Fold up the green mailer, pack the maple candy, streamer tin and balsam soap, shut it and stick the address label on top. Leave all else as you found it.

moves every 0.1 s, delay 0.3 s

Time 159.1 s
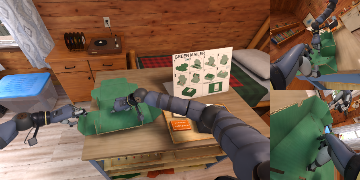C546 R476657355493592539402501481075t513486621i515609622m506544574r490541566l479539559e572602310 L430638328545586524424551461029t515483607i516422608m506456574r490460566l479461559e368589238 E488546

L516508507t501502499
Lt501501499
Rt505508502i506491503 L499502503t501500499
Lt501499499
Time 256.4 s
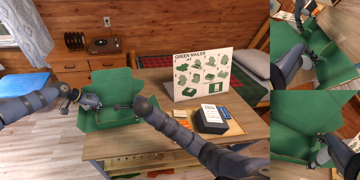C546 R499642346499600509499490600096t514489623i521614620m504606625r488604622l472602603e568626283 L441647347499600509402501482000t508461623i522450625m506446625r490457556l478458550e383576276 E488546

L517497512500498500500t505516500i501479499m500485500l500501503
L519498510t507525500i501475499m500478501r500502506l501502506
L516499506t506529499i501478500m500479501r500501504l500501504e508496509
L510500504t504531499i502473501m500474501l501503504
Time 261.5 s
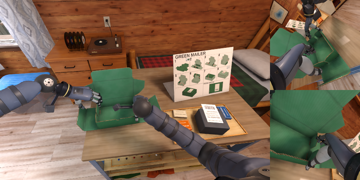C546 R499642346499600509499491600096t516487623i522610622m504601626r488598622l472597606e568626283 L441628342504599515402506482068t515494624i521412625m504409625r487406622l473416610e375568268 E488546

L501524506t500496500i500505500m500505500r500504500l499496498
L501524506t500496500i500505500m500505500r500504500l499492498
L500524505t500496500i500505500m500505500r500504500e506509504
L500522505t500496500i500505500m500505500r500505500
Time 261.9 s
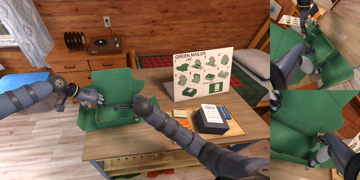C546 R499642346499600509499491600096t516487623i522610622m504601626r488598622l472597606e568626283 L443636345498599513402500482057t515489624i521418625m504415625r488411622l473418611e380570273 E488546

L500514504t500496500i500505500m500505500r500505500
Lt500496500i500505500m500505500r500505500
Lt500496500i500505500m500505500r500505500
L500501501t500497500i500505500m500505500r500505500
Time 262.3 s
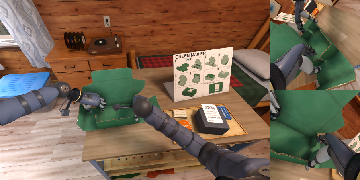C546 R499642346499600509499491600096t516487623i522610622m504601626r488598622l472597606e568626283 L443645347498599514402500482046t515484624i521424625m504422625r488417622l472410609e382574275 E488546

Lt500496500i500505500m500505500r500505500
Lt500496500i500505500m500505500r500506500
Lt500496500i500505500m500505500r500506500
Lt500496500i500505500m500505500r500506500
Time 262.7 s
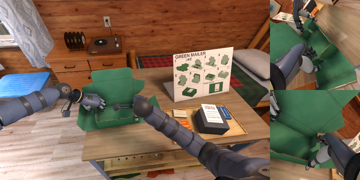C546 R499642346499600509499491600096t516487623i522610622m504601626r488598622l472597606e568626283 L443646347498599514402500482036t515480625i521430625m504427625r488422622l472410609e383575275 E488546

Lt500496500i500505500m500505500r500506500
Lt500496500i500505500m500505500r500506500
Lt500495500i500506500m500505500r500506500
Lt500495500i500506500m500505500r500506500
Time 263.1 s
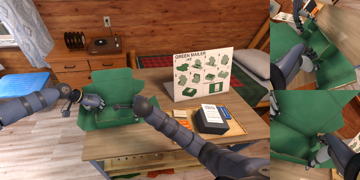C546 R499642346499600509499491600096t516487623i522610622m504601626r488598622l472597606e568626283 L443646347498599514402500482024t515475625i521437625m504434625r488430622l472410609e383575275 E488546

Lt499496500i500506500m500505500r500506500
Lt499495500i500506500m500505500r500506500
Lt500495500m500505500r500506499
Lt500495500m500505500r500506499
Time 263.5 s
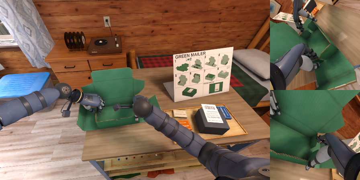C546 R499642346499600509499491600096t516487623i522610622m504601626r488598622l472597606e568626283 L443646347498599514402500482012t516469625i521444626m504441625r488438622l472410609e383575275 E488546

Lt500495500m500504500r500505500
L500502502t500499499i500504499m500501499r500501500
L499504502t501487495i499509496m500503497r500502499
L499506502t503476489i499515494m501506496r500504498l501501500
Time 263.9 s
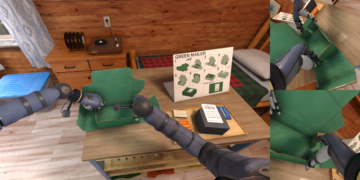C546 R499642346499600509499491600096t516487623i522610622m504601626r488598622l472597606e568626283 L443646347498599514402500482002t515464625i521448626m504446626r488445622l472410609e383575275 E488546

L499507502t504468485i498518492m501509496r501505498
L499508501t504470485l501501500
L499509501l500502501
Li496517492
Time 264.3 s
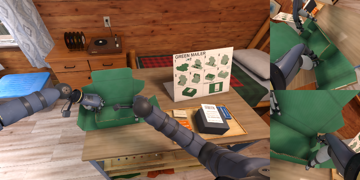C546 R499642346499600509499491600096t516487623i522610622m504601626r488598622l472597606e568626283 L443647347498599514402500482000t515462624i522450625m504448625r487446622l472410609e383575275 E488546

hold
Ll501499500
R501511500496500499500l500501500
R501509501499499499500t499500500i499496502m500503499r500504499l500504498
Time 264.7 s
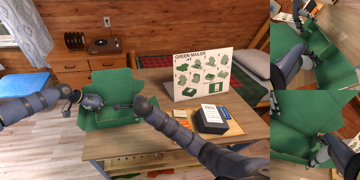C546 R499642346499600509499491600096t516488623i522610622m504601626r488598622l472597606e568626284 L443647348498599514402501482000t515462624i522451625m504449625r488447621l472412610e383576275 E488546

R501506502503499499500t499496498i499500500m500508498r500511498l501505497e507499499
R500503503505499499500t499492496i499503498m500511496r500515496l501509495
R500500504506499500500t500492496i500506497l499511493
R500499504505499500500t501494497i500507496
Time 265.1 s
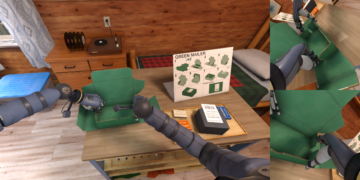C546 R499642346499599511498489599096t516488623i522610622m504602625r488599622l472598606e568626283 L443647348498599514402501482000t515462624i522451625m504449625r488447621l473413610e383576275 E488546

R500499504503500500500t498498498i500507496
R500499505502500500500t499500498i500504497l500503498
R500500505502500500500t496500499
R501500505502500500500t501500499
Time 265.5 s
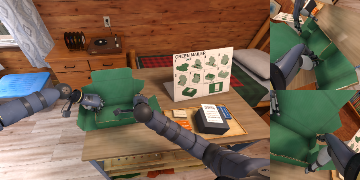C546 R500642347499598520497480598096t516478618i521611622m504613621r488613618l472609599e571626282 L443647347498599514402501482000t515462624i522451625m504449625r488447621l473413610e382576275 E488546

R501500504502500500500t498501500
Rt503501500 Lt505470486m500506497r500504498
Rt499502500
Rt504502501
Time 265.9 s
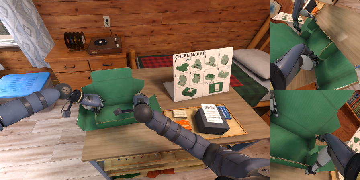C546 R500641348499597523497477597096t514478617i521611622m504613621r488613618l472611598e571625282 L443647347498599514402501482000t515462624i522451625m504449625r488447621l473413610e383576275 E488546

Rt499502501
Rt502498500i500506495m500505497r500505497l500504497
R499502503t503495499i500507495l500504496
R500502504499499500500t504494498i500507495
R500502505t502496499i500502498
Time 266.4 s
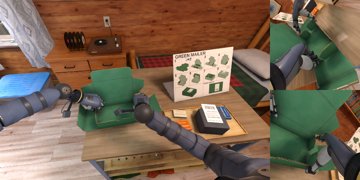C546 R500641349499597524497476597096t515480617i521611622m504613621r488613618l472611598e572625282 L443647347498599514402501482000t515462624i522451625m504449625r488448621l473413610e383576275 E488546

R500502505499499500500t500498499
R500503504498499500500t498499500
R500504504t498500500
R500505505496500499500t497501500
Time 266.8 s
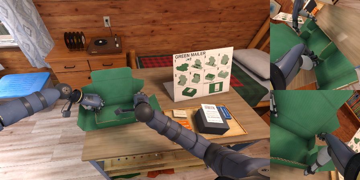C546 R500641349499597523496477597096t518474616i521619617m504618619r488618615l473613596e572625282 L443647347498599514402501482000t515462624i522451625m504449625r488448621l473413610e383576275 E488546

R500505504494500499500t500502500
R500506504493500500500t498502500
R499506503493500500500 Lt506470485i497518491
R499506503492500500500t497501500
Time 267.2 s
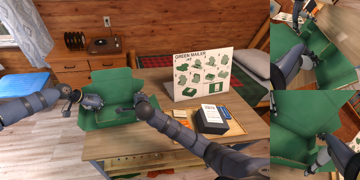C546 R500642350499598520495480598096t516473616i521618617m504618618r488618615l473613596e572625283 L443647347498599514402501482000t515462624i522451625m504449625r488448621l472413610e383576275 E488546

R499507503492499499500t498501500
R499506502i502498502
Ri503497502
hold
